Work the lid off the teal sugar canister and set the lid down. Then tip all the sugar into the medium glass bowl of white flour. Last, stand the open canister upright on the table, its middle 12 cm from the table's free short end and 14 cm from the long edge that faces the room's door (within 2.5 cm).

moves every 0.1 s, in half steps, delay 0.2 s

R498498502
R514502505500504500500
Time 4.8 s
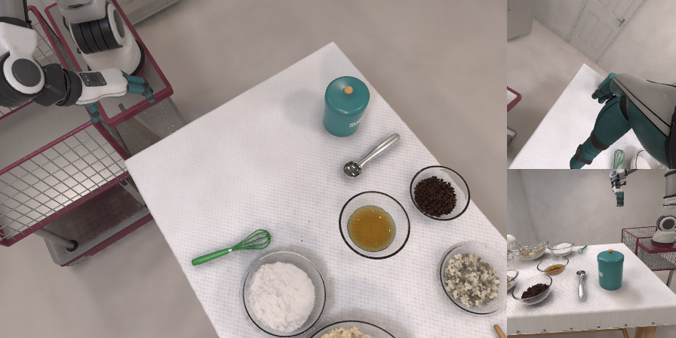C568 R412694365500600500585500553096t515488623i521606624m504606625r487607622e374627439

R539508510500508500500
R563514516500512500500
R580516520500514500500
R590518521500516498500
R596522524498518498500
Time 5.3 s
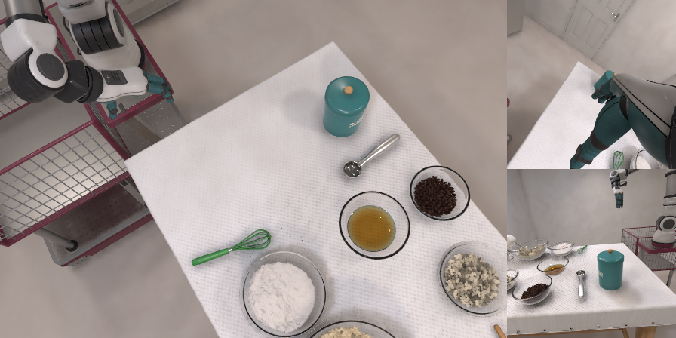C568 R426697369499600500589501545096t515488623i521606624m504606625r487607622e375626441

R598522524498520498500
R602522526498520498500
R598520524500518498500
R600522526500518498500
R600522526498518498500
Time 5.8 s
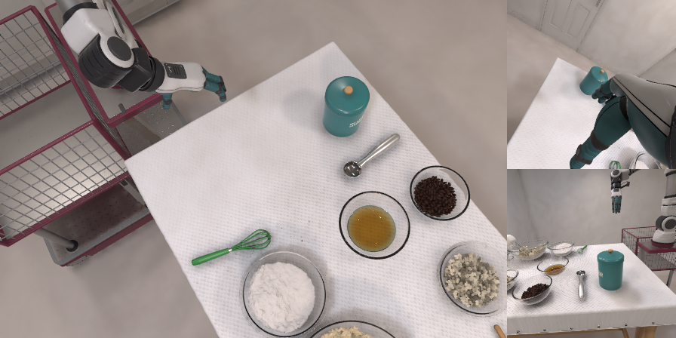C568 R453704375499600501596501529096t515488623i521606624m504606625r487607622e378627439

R600520526498518498500
R600520524498520498500
R602522524498520498500
R600520524498518498500
R602522524500518498500e544514460
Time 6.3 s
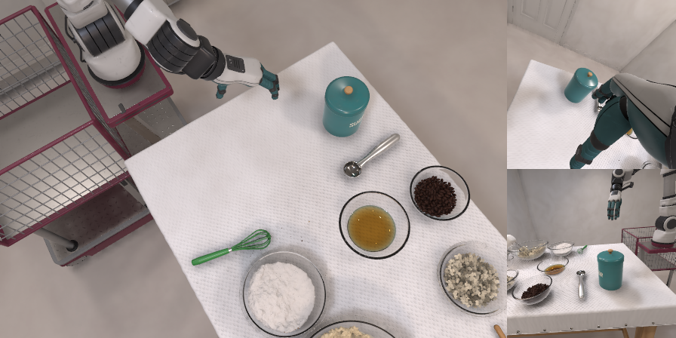C568 R482711382499600500599501512096t515488623i521606624m504606625r487607622e385628433

R602522524500518498500
R600520522498520498500
R602520526498520498500
R602522526498518498500
R602522524498518498500
